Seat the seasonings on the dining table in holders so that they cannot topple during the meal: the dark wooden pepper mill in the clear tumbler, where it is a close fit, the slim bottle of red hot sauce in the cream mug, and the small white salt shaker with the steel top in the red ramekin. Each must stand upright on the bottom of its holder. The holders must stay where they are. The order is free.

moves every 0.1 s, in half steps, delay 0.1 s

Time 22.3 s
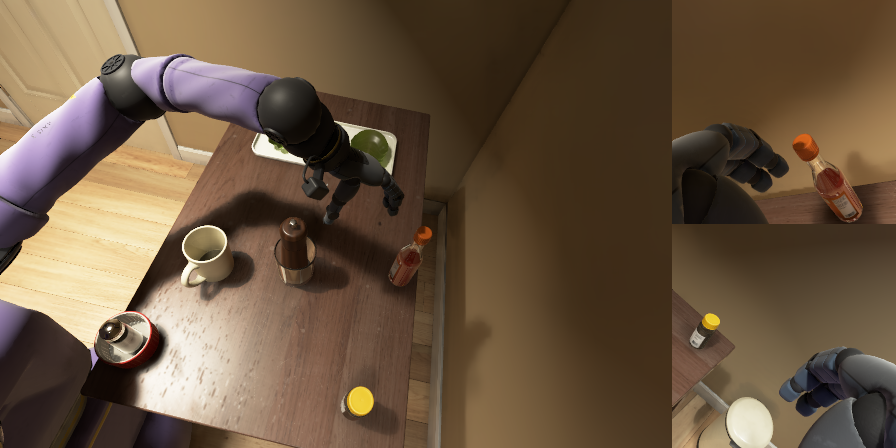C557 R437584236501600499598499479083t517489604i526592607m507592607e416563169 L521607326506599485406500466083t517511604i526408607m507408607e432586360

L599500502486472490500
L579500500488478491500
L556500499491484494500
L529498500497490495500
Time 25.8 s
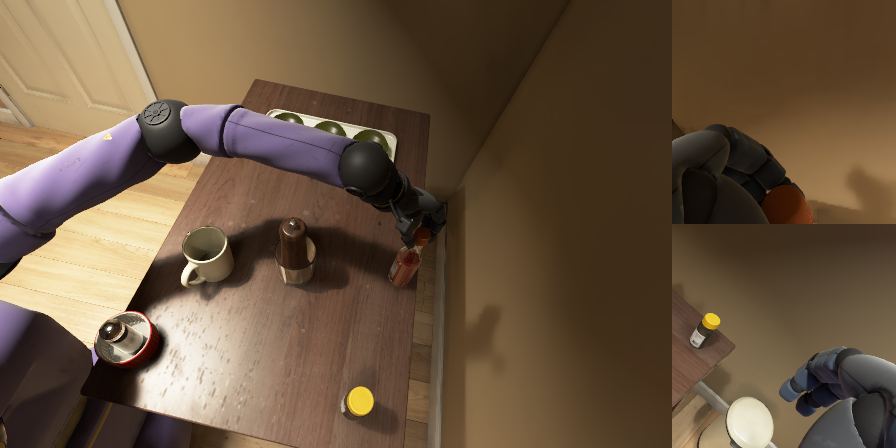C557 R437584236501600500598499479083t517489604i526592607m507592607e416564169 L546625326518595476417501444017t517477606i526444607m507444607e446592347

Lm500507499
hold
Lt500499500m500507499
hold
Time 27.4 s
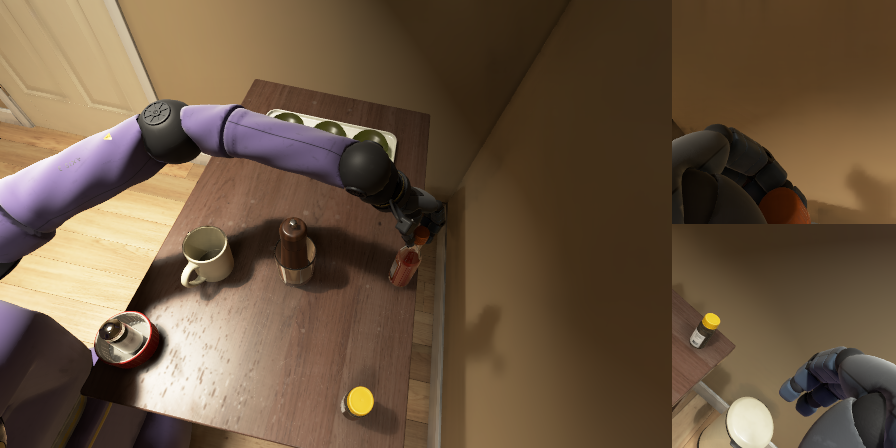C557 R437584236501600500598499479083t517489604i526592607m507592607e416564169 L546625326517595476417501444012t514475605i526448606m507448606e446592347

hold
hold
L496472499
L496448499
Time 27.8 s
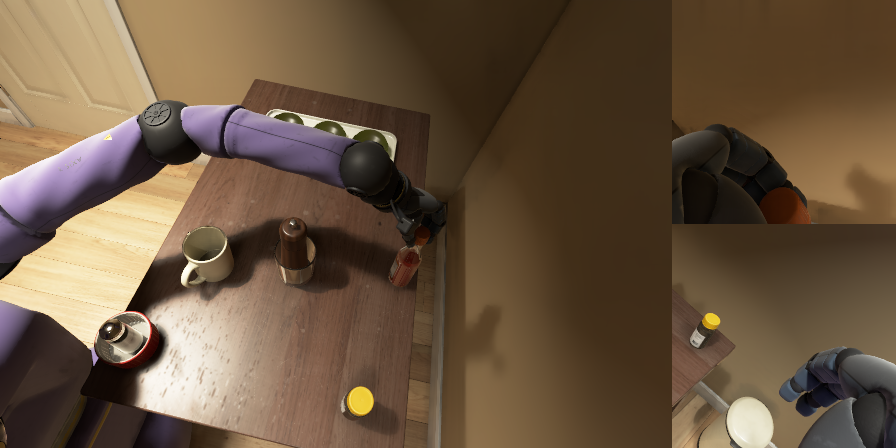C557 R437584236501600500598499479083t517489604i526592607m507592607e416564169 L546625326517595476417501444012t514476605i526448606m507448606e446592346

L495440497t508472488i500520489m500512495
L495448497t509468486i500522488m500513495
L496468499t509465483i500524486m500514494
Lt509464482i500525485m500515493
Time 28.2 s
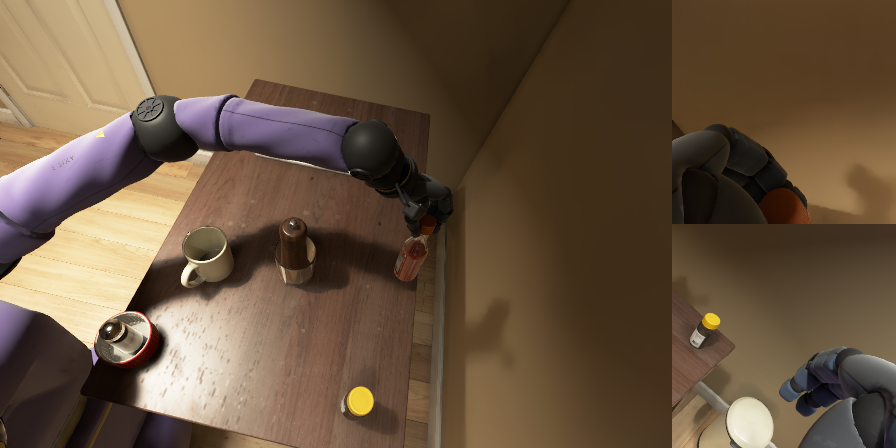C557 R437584236501600500598499479083t517489604i526592607m507592607e416564169 L546615326517595476417501444012t515475605i526448606m507448606e446588344

L496494499
hold
hold
hold
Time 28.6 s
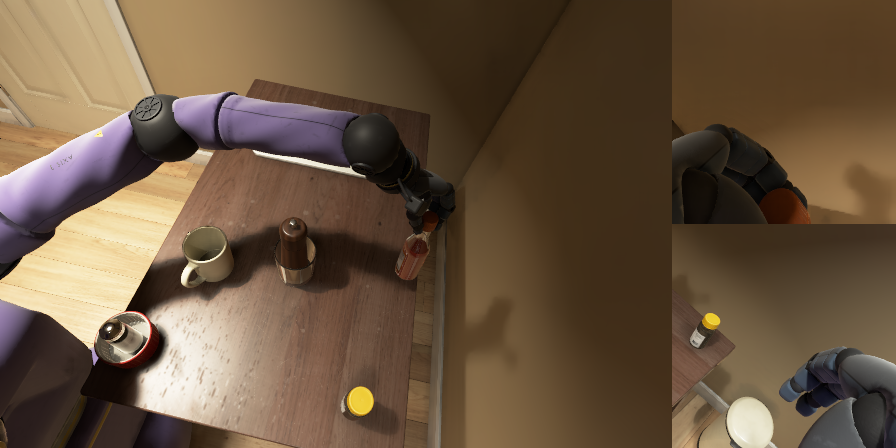C557 R437584236501600500598499479083t517489604i526592607m507592607e416564169 L546614326518595476417501444011t515475605i526448607m507448607e446588343

L474490481500506500500
L449482459500514500500
L429476448498520499500
L416474442498526499500
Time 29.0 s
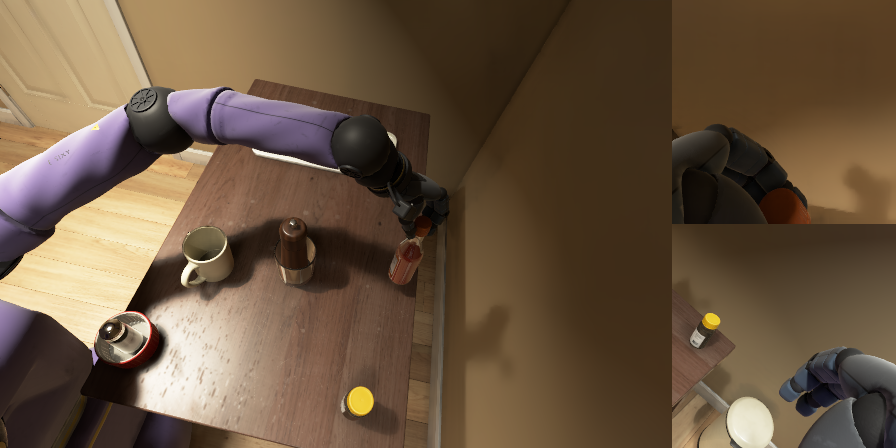C557 R438584236501600500598499479083t517489604i526592607m507592607e416564169 L541613322516595475414501449011t515475605i526448607m507448607e443587348

L405474445500528500500
L401474451500530500500e466506543
L399472458499532502500t510464481
L399472467499532502500
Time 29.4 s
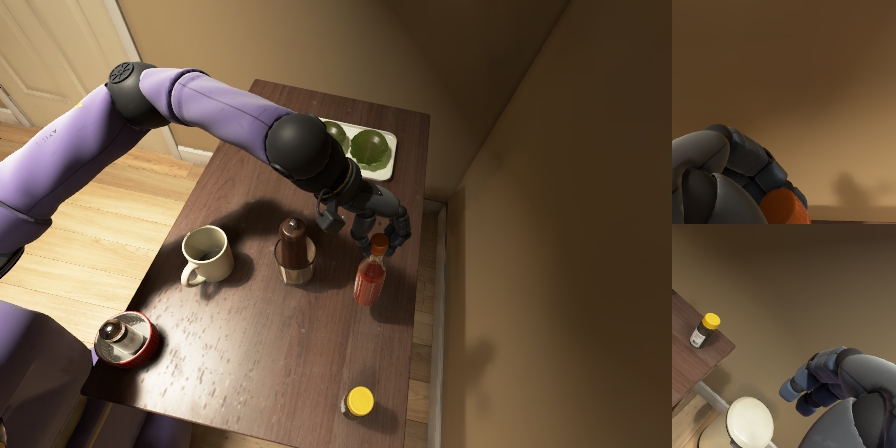C557 R437584236501600500598499479083t517489604i526592607m507592607e416564169 L522608310511595472405502468011t515475605i526449606m507449606e434586359

L396474478500532500500
L393474490500534500500
L392472502499534502500
L393470513499534502500e455530538
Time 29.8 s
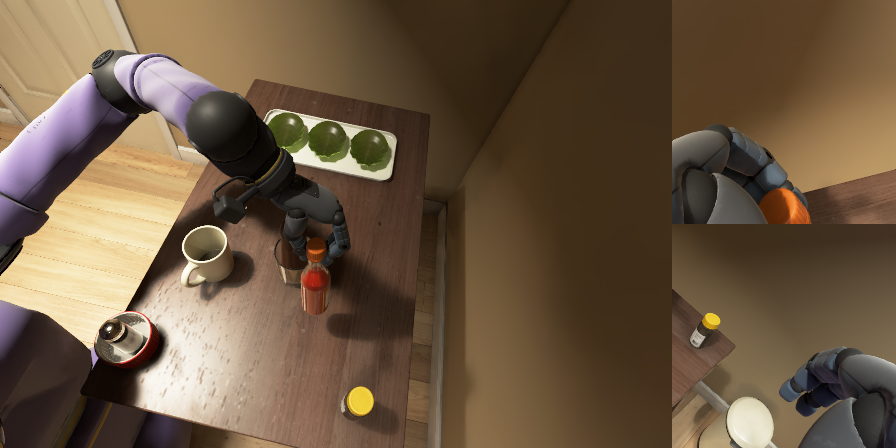C557 R437584236501600500598499479083t517489604i526592607m507592607e416564169 L499603306504595470400502492011t515475605i526448607m507448607e423588368

L396470526499534502500
L399472535499532502500
L403474544500532500500
L405478551500532500500
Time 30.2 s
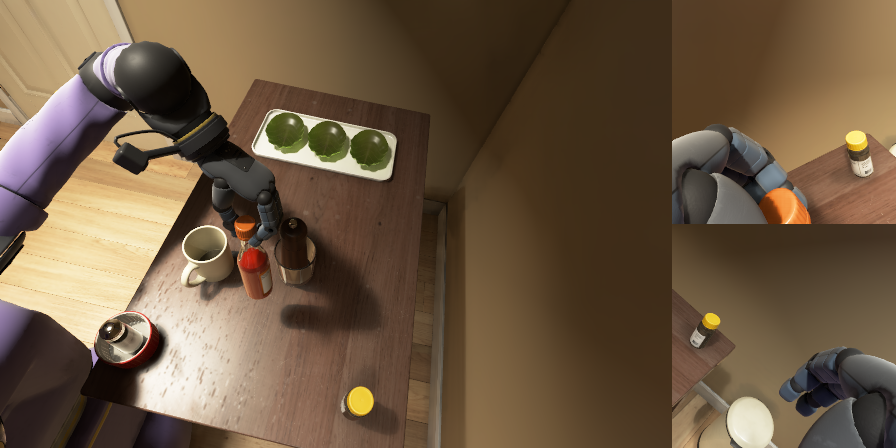C557 R438584236501600500598499479083t517489604i526592607m507592607e416564169 L476598311496595470401501516011t516475605i526448607m507448607e412596377

L412486559499530502500
L420492559499526502500
L435494551499522502500
L450494540499516502500
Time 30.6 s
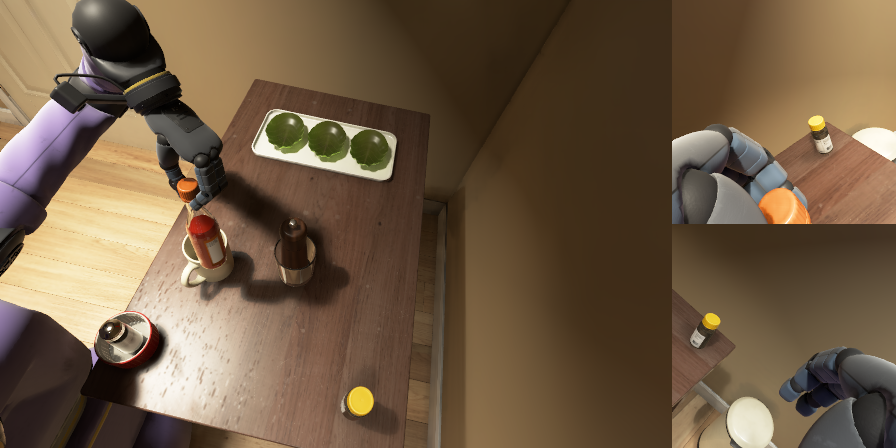C557 R437584236501600500598499479083t517489604i526592607m507592607e416564169 L457596323490595471407502537011t516475605i526448607m507448607e401607382

L473494522500510500500
hold
L498496499
hold
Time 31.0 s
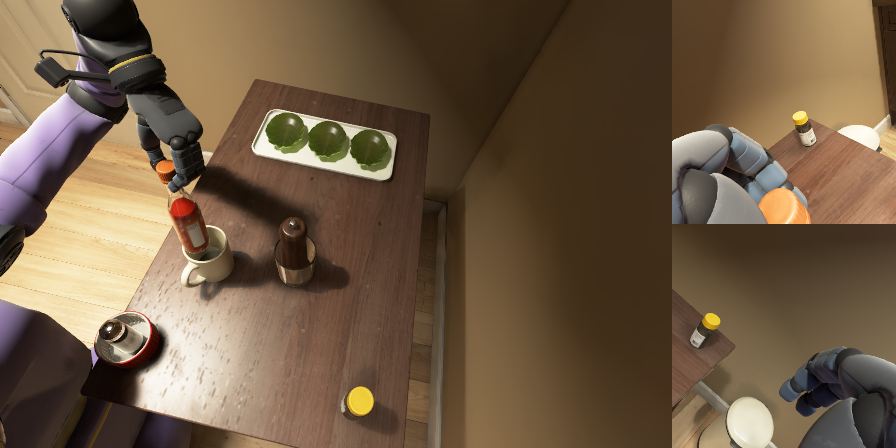C557 R437584236501600500598499479083t517489604i526592607m507592607e416564168 L451596329488595472410502544011t516475605i526448607m507449607e398611383

hold
hold
hold
L502512509t511464482
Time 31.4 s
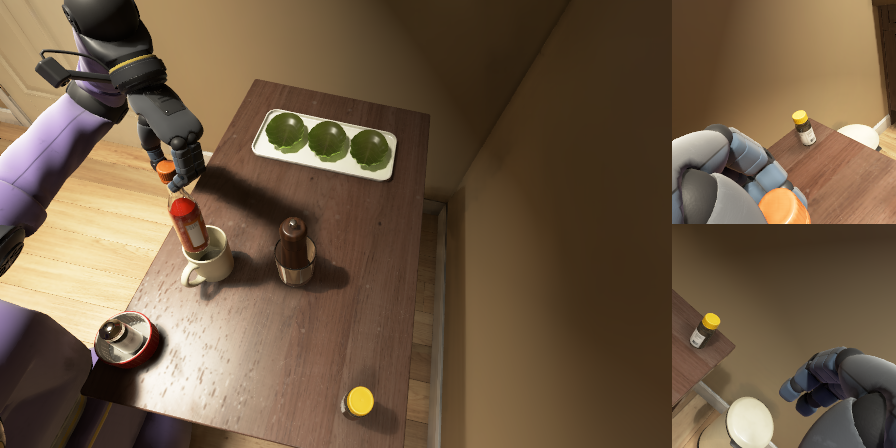C557 R437584236501600500598499479083t517489604i526592607m507592607e416564168 L451596329488595472410502544011t516475605i526448607m507449607e398611383

L506534516
L505556514e469532506
L499568504
L497570497
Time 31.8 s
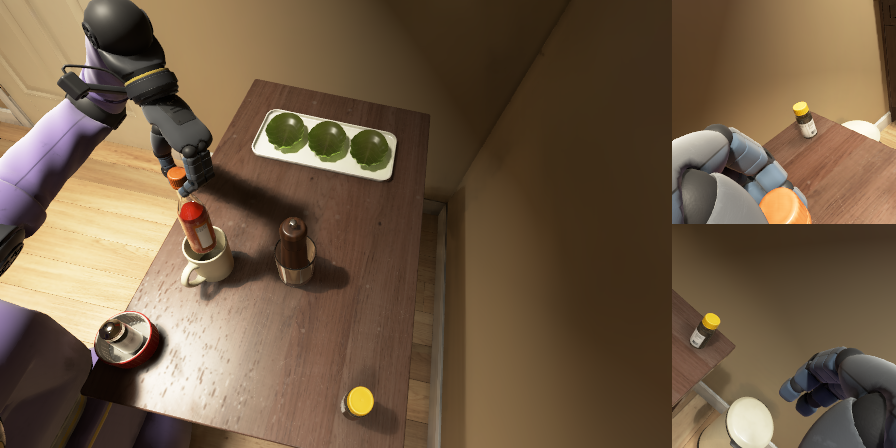C557 R437584236501600500598499479083t517489604i526592607m507592607e416564169 L452604331488595472410502544011t517475605i526449607m507449606e394616384

L499566498
L498552499
L498536499
L496526499
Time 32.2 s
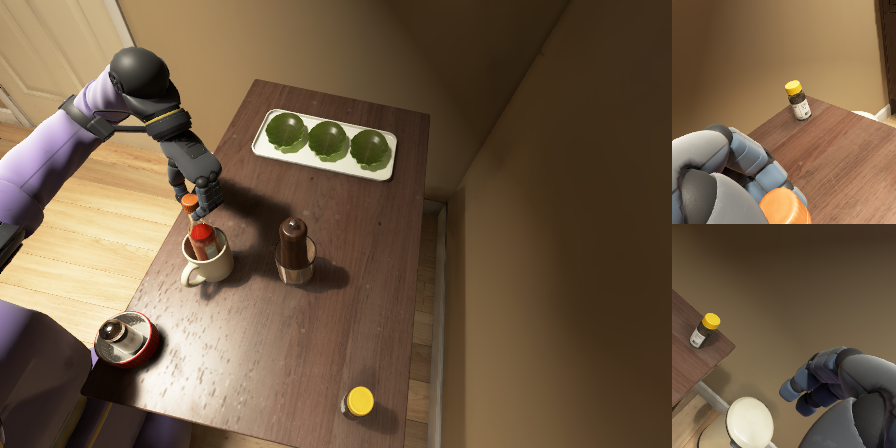C557 R437584236501600500598499479083t517489604i526592607m507592607e416564168 L452619331488595472410502544011t517475605i526449607m507449606e386624384

L496522499
L496510499
hold
L498504499501500502500
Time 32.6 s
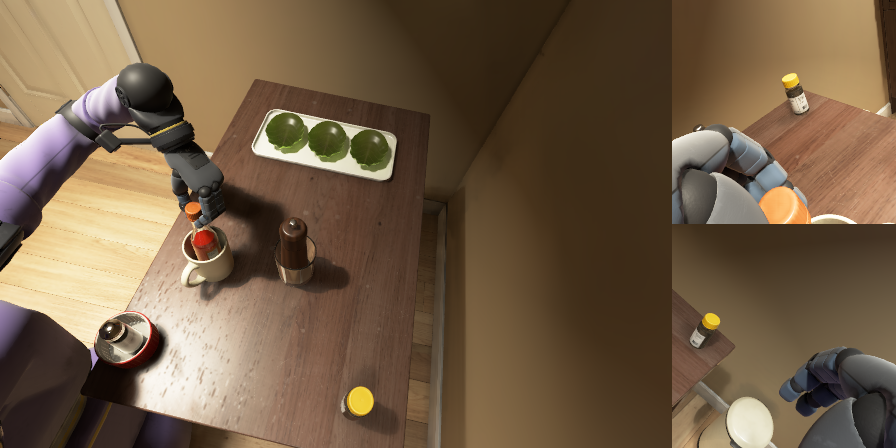C557 R437584236501600500598499479083t517489604i526592607m507592607e416564168 L452623331488595472410502544011t518475605i526449606m507449606e384626384

Lt507464481
Lt505472489i500519490m500511495
Lt502490497i500507497m500504498
Lt501501500i500499500m500499500
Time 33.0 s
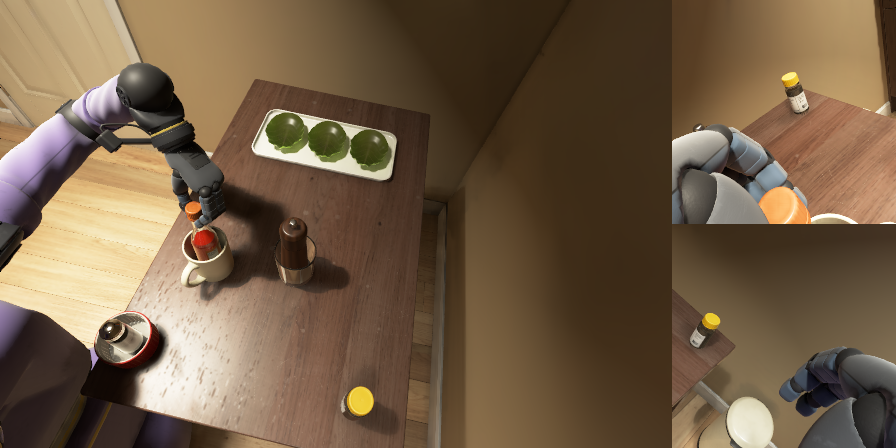C557 R437584236501600500598499479083t517489604i526592607m507592607e416564168 L452623331488595472410501544011t518475605i526449606m507449606e384626384

Lt501503500i500497500m500497500
Lt501504500i500495500m500495500
Lt500514500i500482500m500483500
Lt499515499i500480499m500485500
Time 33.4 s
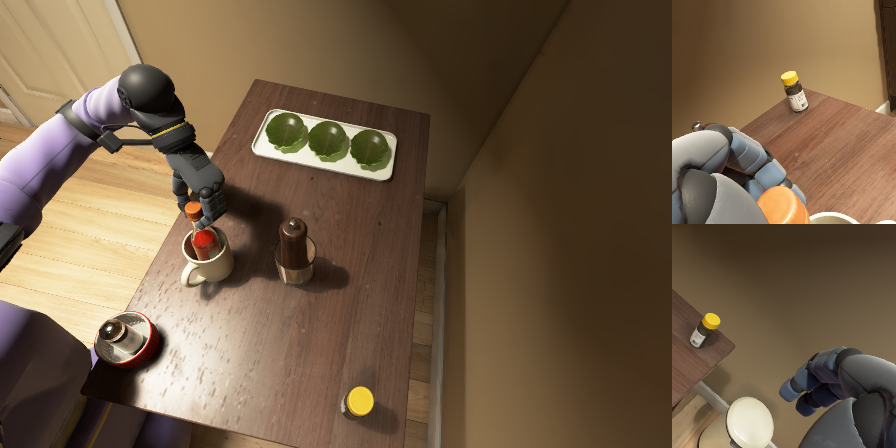C557 R438584236501600500598499479083t517489604i526592607m507592607e416564168 L452624331487595472410501544018t518479605i526445607m507445607e384626384

Lt499509500i500487500m500489500
Lt499502500i500497500
Lt499498500
L498492499t500505500i500494500m500494500
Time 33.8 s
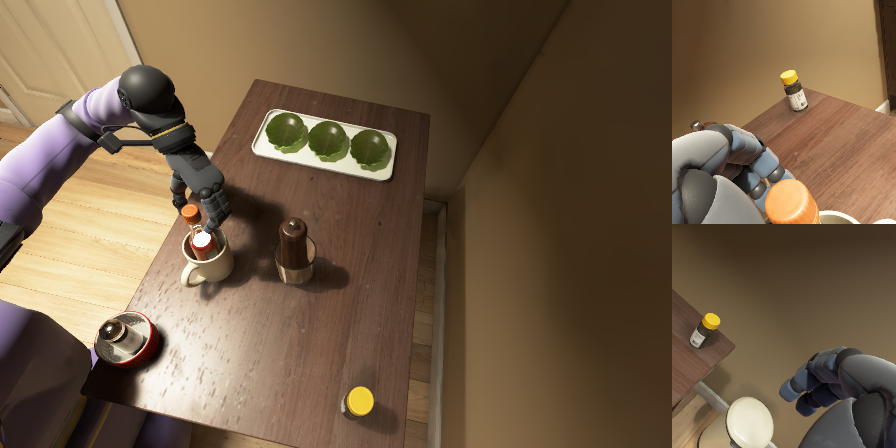C557 R437584236501600500598499479083t517489604i526592607m507592607e416564168 L452624331487595472410501544046t517491605i526430607m507430607e384626384

L499468498t500517500i500482500m500482500
L495440497t500521499i500478500m500479500
L485418496
L472408495m500492499
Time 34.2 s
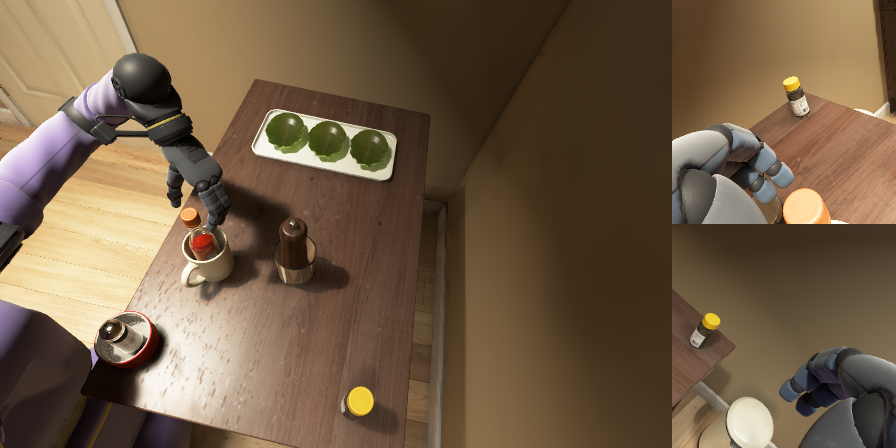C557 R437584236501600500598499479083t517489604i526592607m507592607e416564168 L452618331487595472410501544072t517504606i526416607m507416607e387624384

L450416487
L430432477
L433452478
L450466485500500500500
